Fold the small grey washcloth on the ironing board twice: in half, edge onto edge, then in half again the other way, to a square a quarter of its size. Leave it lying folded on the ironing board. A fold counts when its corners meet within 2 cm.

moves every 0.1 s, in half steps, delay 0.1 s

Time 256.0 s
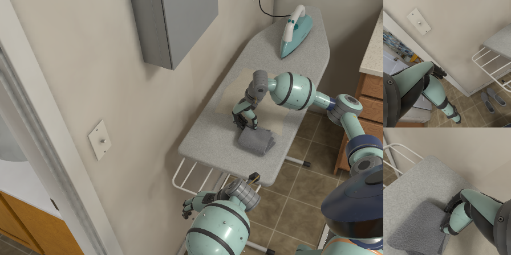C548 R524797514530594484416534543031t515524624i521571625m504569625r488570622e609773504 L486761401499600500589501454096t515512623i521394624m504394625r487393622e476713313

R498498501
hold
hold
Rm501503501
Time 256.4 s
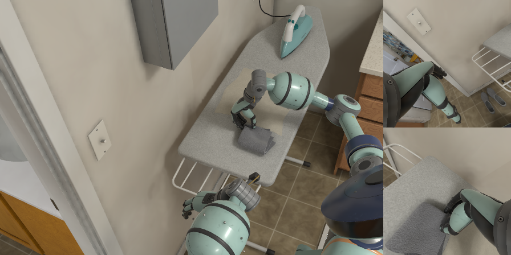C548 R523797515530594484417534543030t515524624i521570626m504568625r488570622e608773504 L486761401499600500589501454096t515512623i521394624m504394625r487393622e476713313

Rm501504501
Ri499496499
R504504498502500505500
R505508498507500510500
R507508497508500514500m501505501
R507508497507500516500
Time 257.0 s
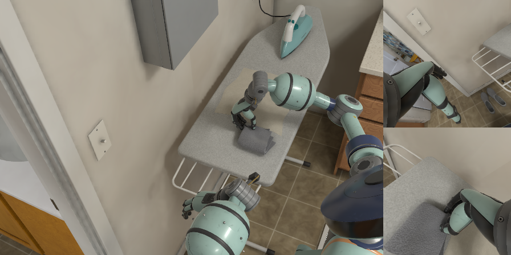C548 R523798514527595486415530544030t515524624i521569626m504568625r488570622e610773504 L486762401499600500589501454096t515512623i521394624m504394625r487393622e476713313

R507510497507500516500
R507512497508500514500
R505508498508500512500
R505506498504500509500i499495498m500505500
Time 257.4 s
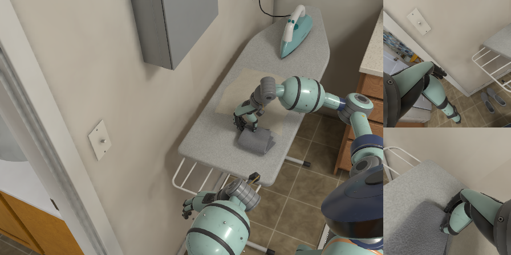C548 R524801514516598492413518545030t515524624i521570626m504569625r488570622e619772503 L486761401499600500589501454096t515512623i521394624m504394625r487393622e476713313

hold
hold
Ri500501500m500500501
Ri501504501m500497500
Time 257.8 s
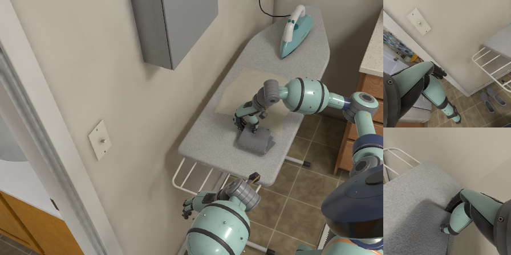C548 R524801514513599494412514545030t515524624i520565624m504573626r488570622e622770503 L486761401499600500589501454096t515512623i521394624m504394625r487393622e476713313

Rm500496500
hold
Rt500498501i500504501m500501500r500503500
R500502500501500502500t500493501i500507501m500506500r500506500
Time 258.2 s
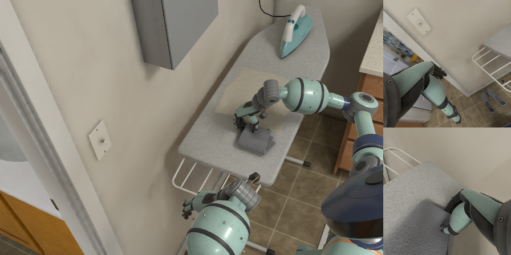C548 R524801514513599494412514545030t515524624i521569625m504570626r488570622e622771503 L486761401499600500589501454096t515512623i521394624m504394625r487393622e476713313

R499502503502500504500t500488500i500509500m500509499r500509500
R499502503502500504500t501485500i500510500m500511500r500511500
R499502503502500504500t501486499
R498502501502500504500t501490499m500504500r500504500
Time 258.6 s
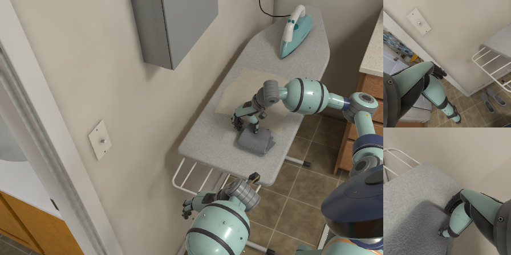C548 R523802514511599495412512545053t515512625i521580625m504580625r488581622e622771503 L486761401499600500589501454096t515512623i521394624m504394625r487393622e476713313

R499500503502502504500
R499498503502502504500
R499498503502500504500t501500500
R498498501502500504500t500502500
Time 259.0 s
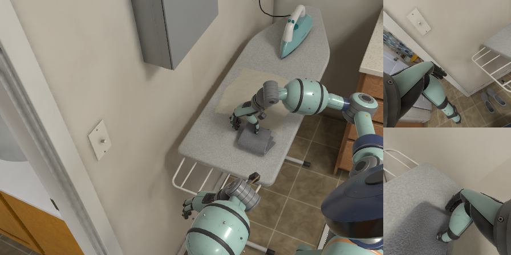C548 R522802515509599495412510546062t515505624i521582626m504582625r488583622e621771502 L486761401499600500589501454096t515512623i521394624m504394625r487393622e476713313

R498498501502500504500t500504501
R500498500502500504500t500505501
R504498500502500504500t500506501
Rt500507500
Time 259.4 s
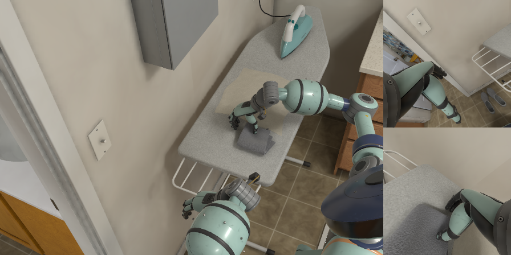C548 R521802515507600496411508546061t515506624i521582626m504582625r488583622e621771502 L486761401499600500589501454096t515512623i521394624m504394625r487393622e476713313

Rt500506500
Rt500506500
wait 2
Rt499503500
R502496499i500498500m500498500r500498500
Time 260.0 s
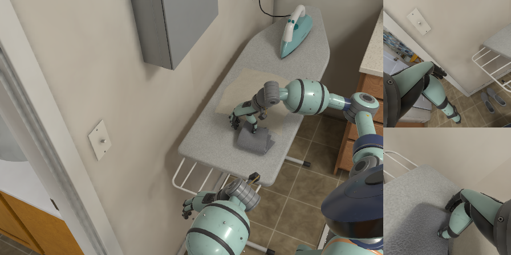C548 R521802515506600497411507546055t515512625i521582626m504582625r488583622e622771502 L486761401499600500589501454096t515512623i521394624m504394625r487393622e476713313

R502476499t500505500i500496500m500495500r500495500
R504456500t500504500i500498500m500499500r500494500
R506446499t501515498i500492499m500496499r500494500
R510446498t500501500i500498500m500498500r500499500
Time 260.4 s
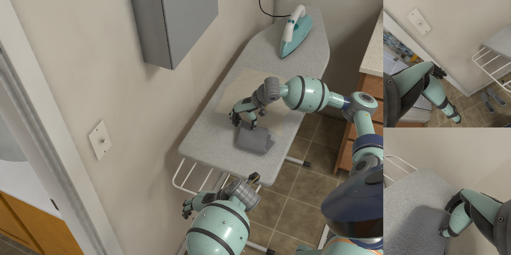C548 R521796515506600497411507546048t515516625i521579626m504579625r488578622e621770503 L486762402499600500589501454096t515512623i521394624m504394625r487393622e476713313

R519450498t500507499i500495500m500496500r500498500
R529456500501504502500t500494501i500502501m500500501r500502500
R539466500501518502500t500496500i500502500
R549474498502530504500m500501500
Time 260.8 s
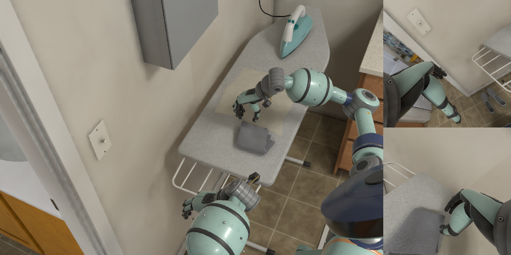C548 R525786515506600497413506548041t515520624i521575626m504577625r488577622e622767503 L486761402499600500589501454096t515512623i521394624m504394625r487393622e476713313

R563474498503536503500
R578470498503538503500
R585468499503538503500
R588468500503538503500
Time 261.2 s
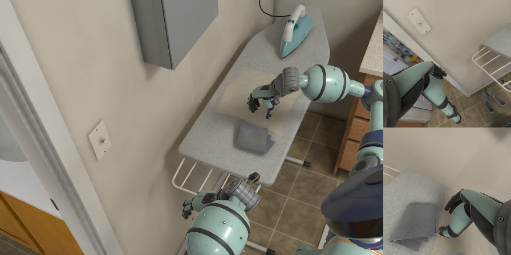C548 R535781515504600498426504567046t515517624i521577625m504577625r488578622e634756501 L486762402499600500589501454096t515512623i521394624m504394625r487393622e476713313

R585470499502538504500e549444472
R583468500502538504500e540458471
R572470500503534503500
R561476499503528501500
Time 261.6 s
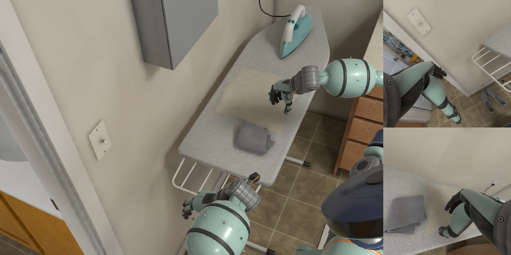C548 R554774515500600499450501587046t515517624i521577625m504577625r488578622e651737490 L486761401499600500589501454096t515512623i521394624m504394625r487393622e476713313

R543484498503518501500
R528490499500510500500
hold
hold
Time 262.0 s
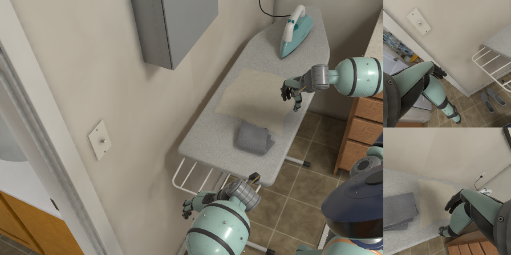C548 R562771515499600500462500592046t515517624i521577625m504577625r488578622e657731484 L486761401499600500589501454096t515512623i521394624m504394625r487393622e476713313

R504500500502500499500
hold
hold
R493506499497506499500t500503500i500498500m500498500r500498500
